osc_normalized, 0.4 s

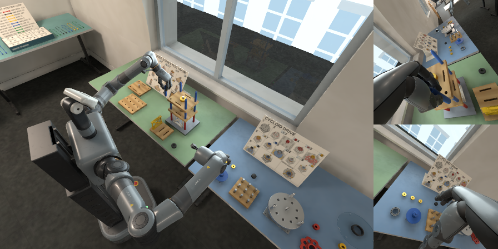R 539 -360 305, 0 0 -100, 100 0 0, 96, tips 17 -13 122, 29 106 123, 6 107 125, -18 107 121. L 572 264 339, 1 -2 -100, -57 82 -2, 7, tips 17 -34 123, 24 -57 125, 6 -57 124, -14 -43 56. Base. Camera 140 -670 1207, 35 52 -78, 85 -52 3

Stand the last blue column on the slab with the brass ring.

[0.000, 0.000, 0.000, 0.000, 0.000, 0.000, -1.00, 0.000, 0.000, 0.000, 0.000, 0.000, 0.000, 0.000, 0.000, 0.000, 0.000, 0.000, 0.000, 0.128, -0.147, -0.024, 0.005, -0.007, -0.077, 1.00, 0.000, 0.000, 0.000, 0.000, 0.000, 0.000, 0.000, 0.000, 0.000, 0.000, 0.000, 0.000, 0.000, 0.000, -0.001]
